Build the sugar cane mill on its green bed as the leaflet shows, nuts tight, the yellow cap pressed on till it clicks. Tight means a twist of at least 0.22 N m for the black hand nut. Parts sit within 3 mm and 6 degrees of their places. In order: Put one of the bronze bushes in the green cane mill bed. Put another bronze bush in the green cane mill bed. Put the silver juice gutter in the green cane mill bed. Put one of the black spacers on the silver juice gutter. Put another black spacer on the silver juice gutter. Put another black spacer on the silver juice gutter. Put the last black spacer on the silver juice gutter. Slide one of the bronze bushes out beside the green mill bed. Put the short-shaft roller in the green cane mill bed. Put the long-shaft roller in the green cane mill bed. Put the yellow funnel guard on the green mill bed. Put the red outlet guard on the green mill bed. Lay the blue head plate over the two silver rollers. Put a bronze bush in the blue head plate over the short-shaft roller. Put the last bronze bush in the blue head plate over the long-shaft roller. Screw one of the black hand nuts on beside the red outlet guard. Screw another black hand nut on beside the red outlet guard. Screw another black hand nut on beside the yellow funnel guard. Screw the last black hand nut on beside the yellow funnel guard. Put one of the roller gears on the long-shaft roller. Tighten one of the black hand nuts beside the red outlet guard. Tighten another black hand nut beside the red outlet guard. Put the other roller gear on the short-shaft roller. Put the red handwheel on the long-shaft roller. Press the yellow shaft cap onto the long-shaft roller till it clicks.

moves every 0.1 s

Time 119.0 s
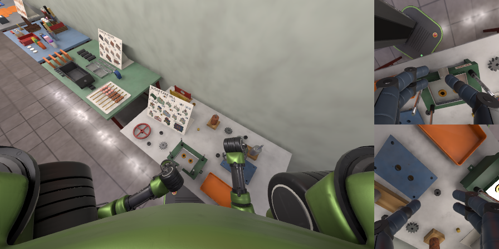C560 R570695305495600500402495482051t500465645i512534646m488534647e559652217 L480694281502600499449502586026t500522646i512479647m488479646e413647226 E500560

R500514500e500515500 L500514500e500515500
R500523500e500523500 L499523500e500523500
R500531500e500527499 L500531499e499527500
R500532499e500528499 L500532499e499528500
R500532499e500528499 L500532499e499528500
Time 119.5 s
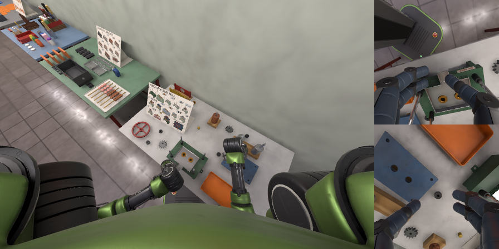C560 R571696306495600500402495482051t500465645i512534646m488534647e560652217 L481696281502600499449502586026t500522646i512479647m488479646e413647226 E500560

R500530499e500528499 L500530500e500528500
R500528500e500528500 L500528500e500528500
R500527500e500528500 L500527500e500528500
R500527500e500528500 L500527500e500528500
R500527499e500528500 L500527499e500528500
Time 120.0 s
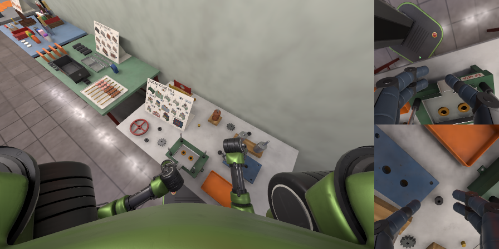C560 R571696306495600500402495482051t500465645i512534646m488534647e560652217 L481696281502600499449502586026t500522646i512479647m488479646e413647226 E500560

R500523499e500528500 L500524499e500528500
R500516499e500524501 L500516499e501524501
hold
hold
hold
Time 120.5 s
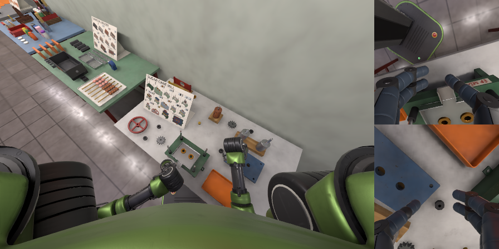C560 R570694305495600500402495482051t500465645i512534646m488534647e560652217 L480694281502600499449502586026t500522646i512479647m488479646e413647226 E500560

hold
R493507511500502503500t500504500i500496500m500496500
R486514522499504506500i500495500m500495500
R476521536498507510500t500505500m500495500
R470525544497509512500t500502500i500499500m500498500
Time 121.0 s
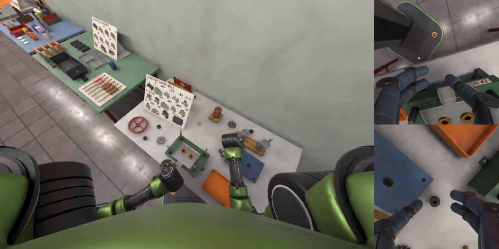C560 R565699313488599499402488487043t500469645i512530646m488530647e560653224 L480694281502600499449502586026t500522646i512479647m488479646e413647226 E500560

R465526549496511515500t500506499i500496499m500496499
R462526551495512516500t500501500i500499500m500498500
R459524550494515519500t500505499i500495499m500495499
R458522549493517520500t500499501i500500501m500500501
R457518546491520522500
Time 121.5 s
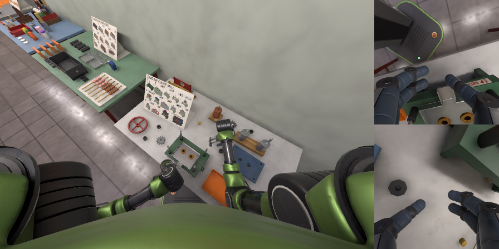C560 R549709333464593496407464508036t500473645i512527646m488527647e558656248 L480694281502600499449502586026t500522646i512479647m488479646e413647226 E500560

R457515542490522523500
R459511536488523523500m500501500
R462509530487524523500t500499500
R466508524486524523500
R469507518485524522500
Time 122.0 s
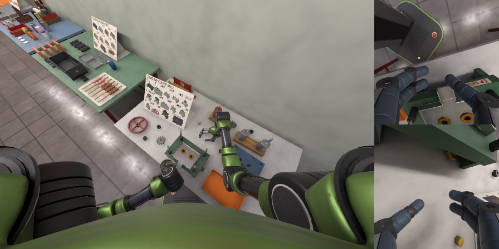C560 R532714346435576497431443544040t500471646i512528647m488528647e558653268 L481694281502600499449502586026t500522646i512479647m488479646e413647226 E500560

R472508513483524520500
R475509507481523519500
R478510502479523518500
R480510498478523516500
R483510495476522515500
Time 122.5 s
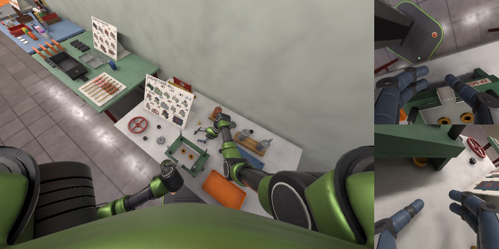C560 R521717349418558503465447577040t500471646i512528647m488528647e559650278 L480694281502600499449502586026t500522646i512479647m488479646e413647226 E500560

R485509492475521514500
R486508489474519513500
R487507487474518512500
R490505488477515510500
R493503490482512508500
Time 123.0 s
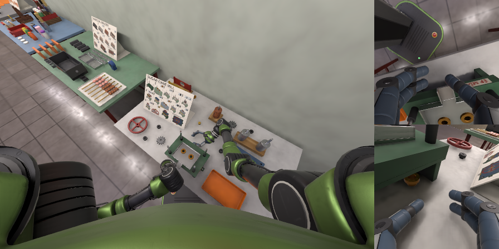C560 R516720345411545507495475597040t500471646i512528647m488528647e560648283 L480694281502600499449502586026t500522646i512479647m488479646e413647226 E500560

R496501493488507505500
hold
hold
hold
hold
R495502492501499503500
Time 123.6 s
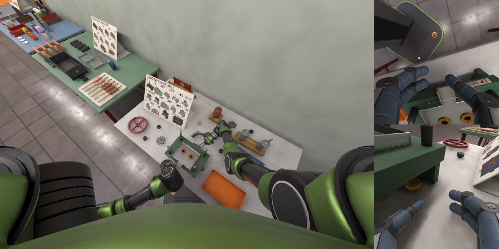C560 R515720344410542507500482598040t500471646i512528647m488528647e561648284 L480694281502600499449502586026t500522646i512479647m488479646e413647226 E500560

R489505484501499506500
R484507478501496508500
R481506476501494508500
R481503478501492507500
R481502480501491506500
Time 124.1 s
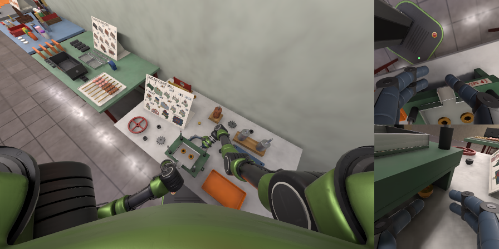C560 R510722337406535504497481598040t500471646i512528647m488528647e559648284 L480694281502600499449502586026t500522646i512479647m488479646e413647226 E500560

R482500485501491504500
R484500489500491502500
R486499494500492501500
R487499496500493500500
R488499498500494500500
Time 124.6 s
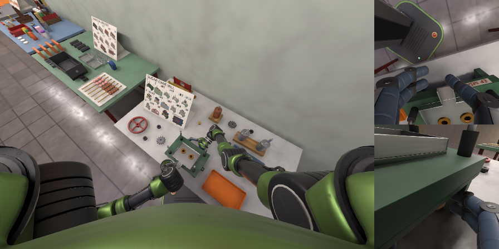C560 R503723332405530492485480597040t500471646i512528647m488528647e556645289 L481694281502600499449502586026t500522646i512479647m488479646e413647226 E500560

R490499498500495500500
hold
hold
hold
hold
Rt500505500i500495500m500495500
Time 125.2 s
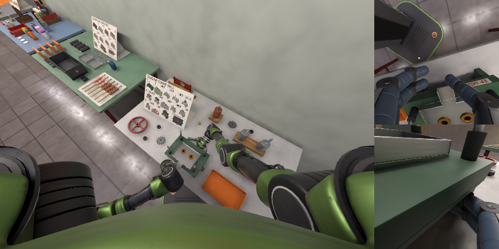C560 R500723331406530487481480596040t500471646i512528647m488528647e555643292 L481694281502600499449502586026t500522646i512479647m488479646e413647226 E500560

Ri500494500m500494500
Rt500505500
Rt500501500i500499500m500499500
Rt500505499i500496499m500497499
Rt500509497i500494498m500494498
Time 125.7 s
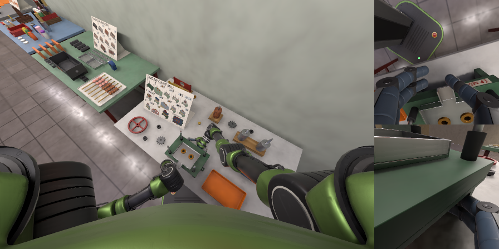C560 R500723332406530488481480596028t500477645i512522647m488523647e555643292 L481694281502600499449502586026t500522646i512479647m488479646e413647226 E500560

Rt500512496i500491497m500491497
Rt500509497
Rt500508498m500489497
Ri500498500m500488497
hold
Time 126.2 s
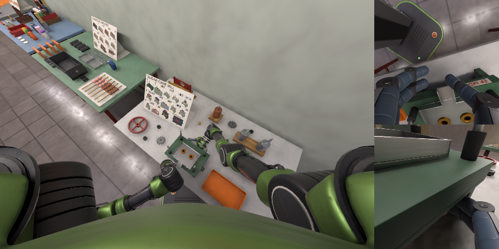C560 R500723331406530488481480596021t500480644i512514644m488524647e555643292 L481694281502600499449502586026t500522646i512479647m488479646e413647226 E500560

Ri500499500m500487497
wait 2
R504499500500502500500
R509499500500504500500
R515498501500508500500
R518498502500512500500t500507498m500488496
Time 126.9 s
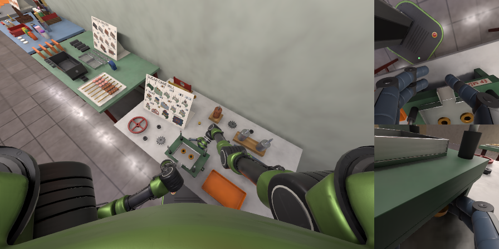C560 R503723332405531491485480597021t500480645i512513644m488523647e556645289 L481694281502600499449502586026t500522646i512479647m488479646e413647226 E500560

R520498508500517500500t500506498
R520498514500521500500m500488497
R520498519500523500500
R520498521500523501500
R520498522500522501500t500508498m500488496
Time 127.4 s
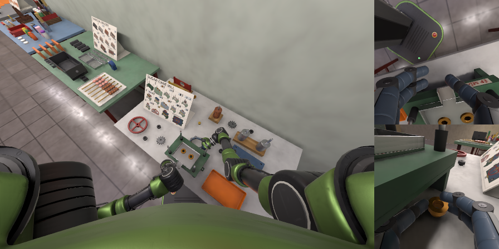C560 R510722339406531517511481597021t500479645i512513644m488523647e560651277 L480694281502600499449502586026t500522646i512479647m488479646e413647226 E500560

R520499521500520501500
R518499519500517500500
R515499516500514500500t500507498m500489497
R510499511501509500500
Rt500506498i500501500m500490497
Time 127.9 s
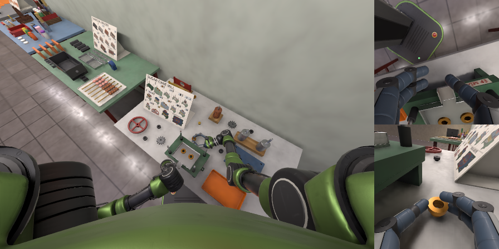C560 R517722346412531537532481593021t500479645i512513644m488523647e562652272 L480694281502600499449502586026t500522646i512479647m488479646e413647226 E500560

Ri500501501
R500500499500501500500t500505499
R500499499t500506499m500489497
hold
Rt500506499m500491498
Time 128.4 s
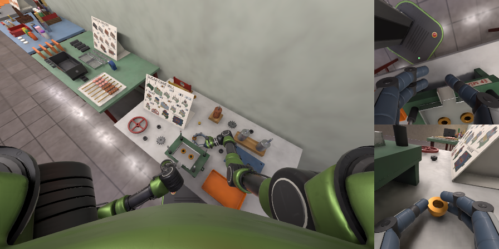C560 R518722347413530539535481592022t500479645i512514645m488523647e562652271 L480694281502600499449502586026t500522646i512479647m488479646e413647226 E500560

R500500499t500504499i500502500m500492498
R500501499t500502499m500493498
Ri500503501m500494499
Rt500501500i500503501m500495499
Rt500504499i500501500m500493498
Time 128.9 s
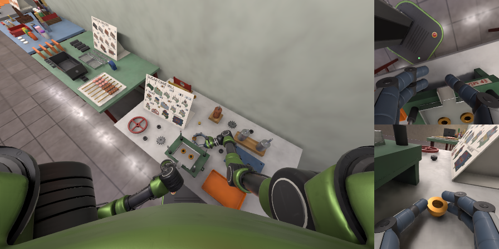C560 R518722347413530539535481592025t500478646i512517646m488523647e562652272 L480694281502600499449502586026t500522646i512479647m488479646e413647226 E500560

Rt500507498i500498499m500491497
hold
hold
Rt500503499m500496499 Lt500508500i500492500m500491501
R500498499t500499500i500501500m500499500 Lt500516500i500483500m500483501
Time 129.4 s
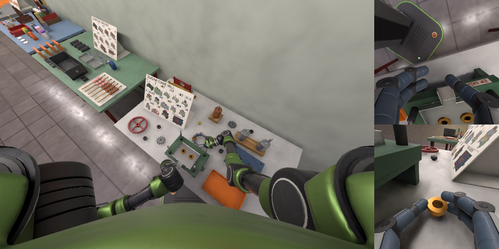C560 R518722347413530539535481592023t500478645i512515645m488522647e562652272 L480694281502600499449502586028t500523646i512478647m488478646e413647226 E500560

Rt500498500i500503500m500501500 Lt500524500i500476500m500476501
Rt500497500i500505501m500502500 Lt500521500i500478500m500478500
Rt500496500i500506501m500504500
R500496500t500493500i500510501m500507500 Li500493499m500493499
R500485500i500509501
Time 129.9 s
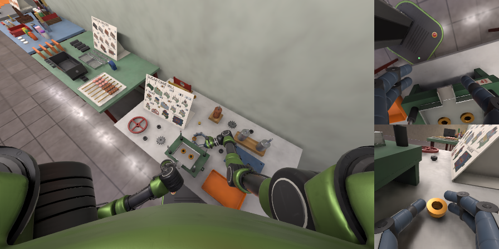C560 R518722347413530539535481592031t500474645i512520646m488525647e562652271 L480694281502600499449502586079t500548646i512453647m488453647e413647226 E500560

R500471499i500508501
R500457499m500501500
R501448499500501500500
R504444501499505498500
R508445503496511496500
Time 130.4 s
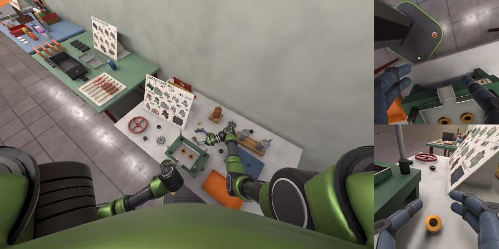C560 R518708348414531540535481592043t500469646i512529647m488530647e561655261 L480694281502600499449502586081t500549646i512451647m488451647e413647226 E500560

R514457507494520493500
R518471510491527490500
R521482511490531489500
R522487512489532488500 L501499501
R523489512488533489500 L506493509500502500500
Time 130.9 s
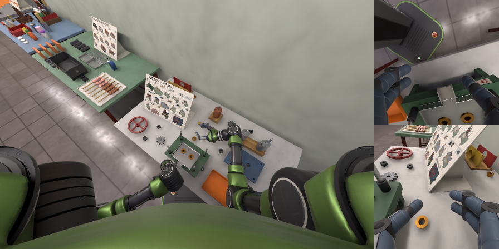C560 R525694352438548561563484576043t500469646i512529647m488530647e559656247 L481694281502600499449502586081t500549646i512451647m488451647e413647226 E500560

R524490513487533491500 L513486519500505500500
R525491513486534492500 L522478531500507500500
R526492513485533493500 L529472540501509501500
R526492513484533494500 L534470546501510501500
R526492512484533496500 L536471549501510501500
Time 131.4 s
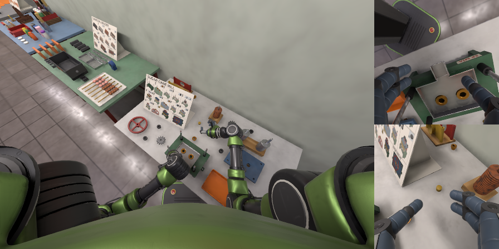C560 R536691358476568569589487544043t500469646i512529647m488530647e558656241 L489686293502600498458502591081t500549646i512451647m488451647e427653231 E500560

R526491512483533498500 L537480551501509500500
R526491511483533499500 L538489553501509500500
R527491511483533501500 L539499553501508500500
R527492510483533502500 L540505553501508500500
R528492510483533503500 L540509553501508500500
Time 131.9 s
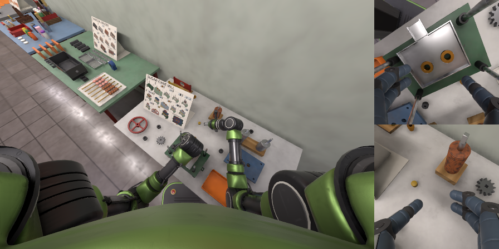C560 R548689363506583555600491502043t500469646i512529647m488530647e558656248 L504682315501600498469502595081t500549646i512451647m488451647e449656245 E500560

R529492510483533504500 L540510553501508500500
R529492509484533506500 L540510554501507500500
R530492508485533508500 L540509553501507500500
R531492508486533510500 L540509553501507500500
R531492507486533511500 L540508553502507499500
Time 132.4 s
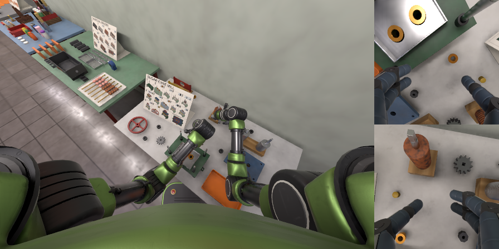C560 R560686366517594528591496459043t500469646i512529647m488530647e559655260 L520686337500600498480501598081t500549646i512451647m488451647e465653262 E500560

R532492507487533511500 L541508553502506499500
R532492506488533512500 L540508553501506499500
R532492505490533513500 L540508553501506500500
R532492504492532514500 L538507551501506499500
R527493503494527512500 L533506542501505499500
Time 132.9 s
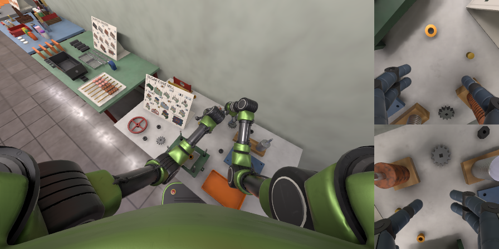C560 R572684368509599507567499425043t500469646i512529647m488530647e563652270 L535689357499600499488501599081t500549646i512451647m488451647e480643279 E500560

R520495501495520509500 L525504532
R511496500497512505500 L515502518501502499500
L506501508
R501498499
R500499499500501500500
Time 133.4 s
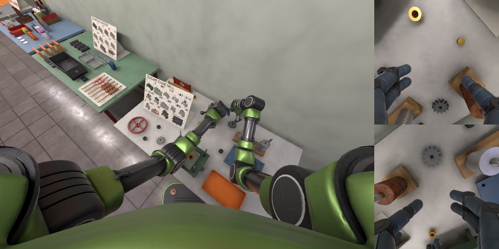C560 R578682369500600500548501412043t500469646i512529647m488530647e565651273 L543691367500600499492501600081t500550646i512451647m488451647e486637286 E500560

hold
hold
R499499499
hold
hold
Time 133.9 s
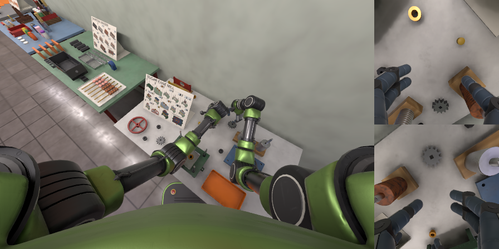C560 R578682369500600500547501412043t500469646i512529647m488530647e565651273 L543691367500600500492500600081t500550646i512451647m488451647e486637286 E500560

R497498499
L498499499
R498498499
hold
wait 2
R499497499 L499496498
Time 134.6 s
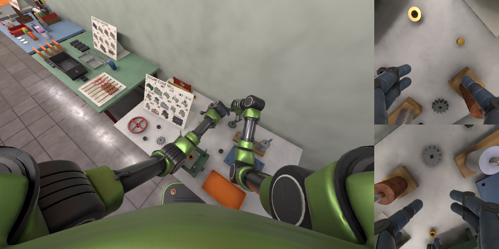C560 R578682369500600500547501412043t500469646i512529647m488530647e565651273 L543691367500600500492500600081t500550646i512451647m488451647e486637286 E500560

R499490499e500491501 L499489499e501490501
R499481499e500482501 L499481499e501481501
R499473499e500474501 L499474499e501473501
R499473499e500472501 L499473499e501471501
R499478499e500476501 L499478498e501476501
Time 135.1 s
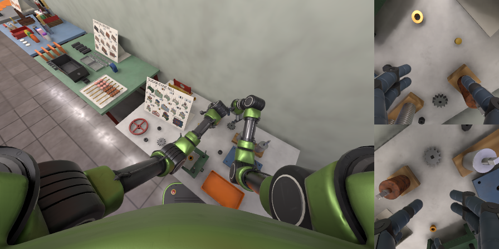C560 R578682369500600501547501412043t500469646i512529647m488530647e565653273 L543691367500600500492500600081t500550646i512451647m488451647e486638286 E500560

R499487499
hold
hold
hold
B501501499
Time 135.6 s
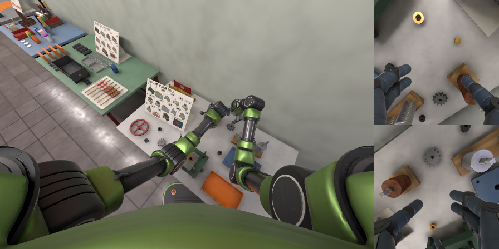C560 R578682369500600500547500412043t500469646i512529647m488530647e565651272 L543691367500600500492500600081t500550646i512451647m488451647e486637286 E500560

B503503492
B506506479
B511510465
B515514452
B519517442
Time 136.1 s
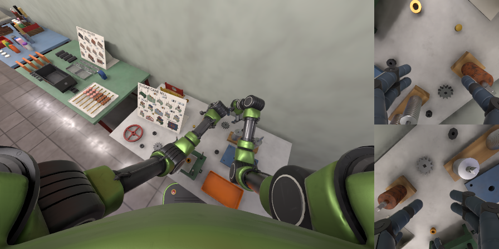C560 R578682369500600501547501412043t500469646i512529647m488530647e565651274 L543691368500600500492500600081t500550646i512451647m488451647e485637287 E500560

B521519433
B524521427
B525522422
B526522421
B525522422
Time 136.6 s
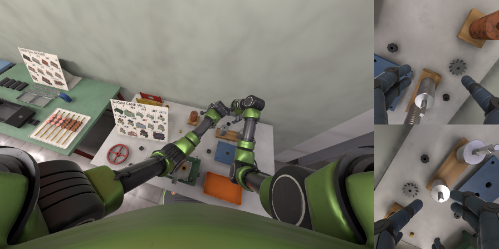C560 R578682369500600500547501412043t500469646i512529647m488530647e566651273 L543691367500600500492500600081t500550646i512451647m488451647e486637286 E500560

B524521425
B522519431
B519517440
B516515450
B512511462
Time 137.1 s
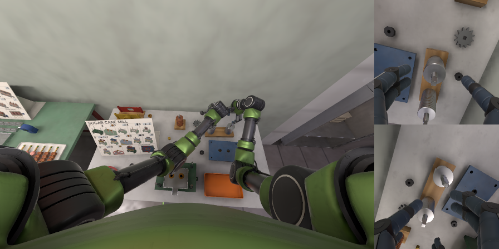C560 R578682368500600500547501412043t500469646i512529647m488530647e565651272 L543691367500600500492500600081t500550646i512451647m488451647e486637285 E500560

B508507475
B503503488
hold
hold
hold
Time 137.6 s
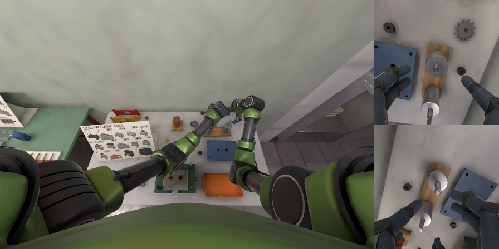C560 R578682369500600501547501412043t500469646i512529647m488530647e565652273 L543691367500600500492500600081t500550646i512451647m488451647e486637286 E500560

hold
hold
R501506500500494500500t500493500i500508500m500507500 L501509500500502500500
R503514499500489500500t500485500i500516500m500515500 L504519500500504500500
R504525499500487500500t500482500i500518500m500518500 L505530500
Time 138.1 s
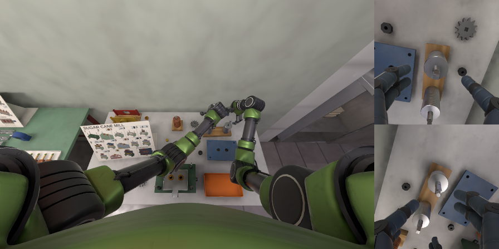C560 R579685369500600500553500415062t500460646i512539647m488539647e566651273 L544695367500600499494501600081t500550646i512451647m488451647e486637286 E500560

R503535499500489499500 L503535500
R501542499 L501534500
R500545499 L499530499501501499500
R499543499500499500500 L499522499
R499539498i500501500 L498516498
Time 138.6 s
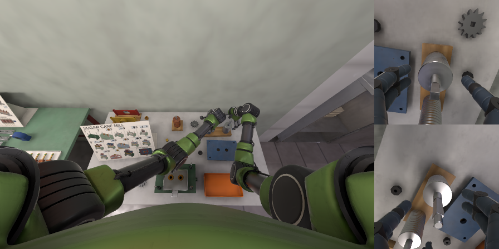C560 R579700369500600500560500420081t500450646i512548647m488548647e566652272 L545706368500600500496500600081t500550646i512451647m488451647e487635287 E500560

R499530498 L499509499500500500500
R499520498
R499511499 L499500499
hold
hold
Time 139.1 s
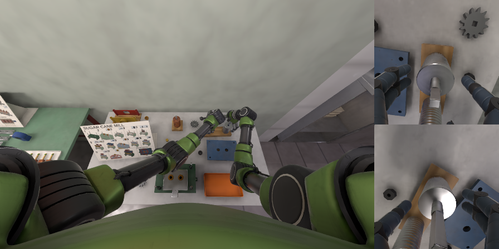C560 R579709369500600500560500420081t500450646i512549647m488549647e565652271 L545709368500600500496500600081t500550646i512451647m488451647e488635288 E500560

R499499499
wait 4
R500499500
hold
hold
R500499499
hold
hold
hold
Rt500505500i500495500m500496500 Lt500496500i500505500m500505500
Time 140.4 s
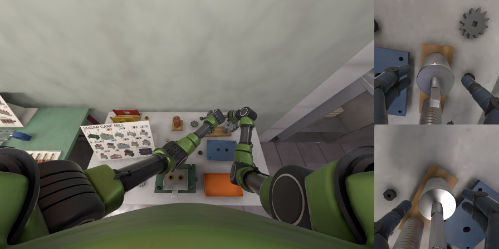C560 R580709369500600500560500420081t500450646i512549647m488549647e566652271 L545709368500600500496500600081t500549646i512451647m488451647e488635288 E500560

hold
Rt500505500 Lt500496500i500505500m500505500
Rt500505500i500495500m500496500 Lt500496500i500505500m500505500
Rt500505500i500495500m500496500 Lt500496500i500505500m500505500
Rt500505500i500495500m500496500 Lt500496500i500505500m500505500
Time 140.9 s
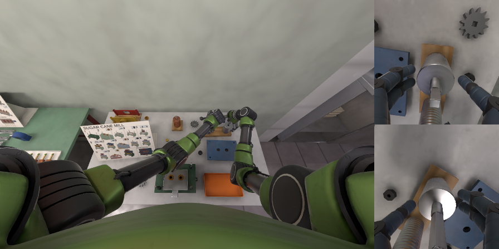C560 R580709369500600500560500420066t500458646i512541647m488543647e566652271 L545709368500600500496500600067t500543646i512459646m488459647e488635288 E500560

Rt500505500i500495500m500495500 Lt500495500i500505500m500505500
Rt500505500i500495500m500495500 Lt500495500i500505500m500505500
Rt500505500i500495500m500495500 Lt500495500i500505500m500505500
Rt500505500i500495500m500495500 Lt500495500i500505500m500505500
Rt500505500i500495500m500495500 Lt500495500i500505500m500505500
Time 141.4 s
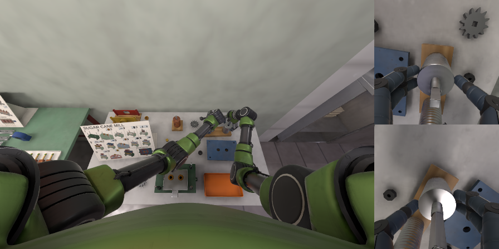C560 R580709369500600500560500420054t500464646i512535647m488536647e566652271 L545709368500600500496500600055t500536646i512465647m488465647e488635288 E500560

Rt500501500i500495500m500495500 Lt500495500i500501500m500500499
Ri500499500m500494500 Lt500499500m500501500
Rt500507499i500495499m500495499 Lt500486496i500511498m500511498
Rt500521494i500485496m500486496 Lt500473491i500522495m500522495
Rt500534488i500475493m500476493 Lt500465486i500529492m500529492
Rt500536485i500472491m500473491
Ri500471492m500472492 Lt500466486i500529491m500530491
Rt500535486i500471491 Lt500466487
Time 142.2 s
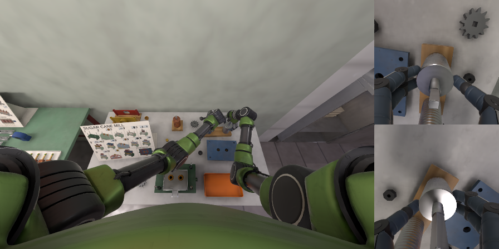C560 R580709369500600500560500420048t500468644i512533646m488533646e566652271 L544709367500600499496501600049t500532645i512467646m488466646e488635287 E500560

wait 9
R499497498 L500497498
hold
hold
hold
R499490499 L499490499
R499483499 L499483499
R499476499 L500476499
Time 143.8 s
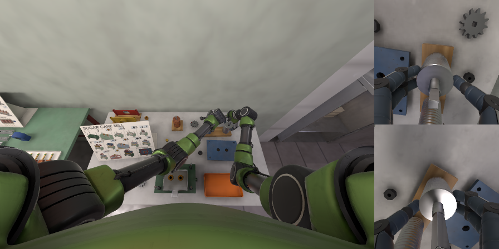C560 R580707368500600500560500420048t500468644i512533646m488533647e565652270 L544707367500600499496501600049t500532645i512467646m488466646e487635286 E500560

R499472499 L500472499
R499470498 L499471498
R499473498 L498473498
R499480499 L498480499
R499488499
